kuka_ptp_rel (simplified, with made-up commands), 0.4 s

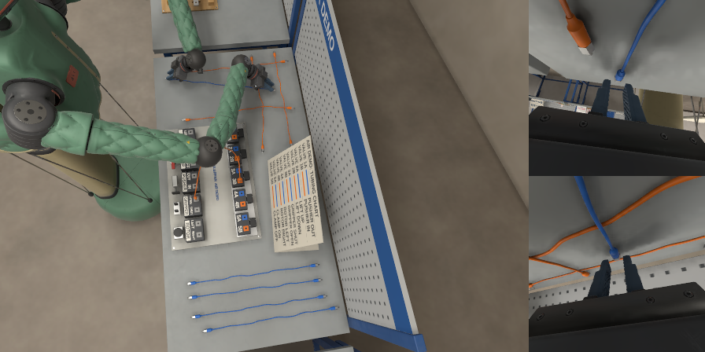R joints 64 9 -92 79 20 -79 -87, 896 128 879, 69 -16 -71, 22 98 -1, 21. L joints 73 51 -112 120 101 -89 57, 409 241 883, -70 16 -70, -22 -98 0, 21. Torso joints 822. Base. Camera 645 -789 2295, 10 31 -95, 99 -14 6

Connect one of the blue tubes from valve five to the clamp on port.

R: PTP_REL {A1 -0.62, A2 -0.07, A3 -0.07, A4 -0.54, A5 -0.49, A6 0.88, A7 0.55}
L: PTP_REL {A1 -0.92, A2 -0.53, A3 -0.16, A4 -0.94, A5 -0.73, A6 0.54, A7 -0.31}
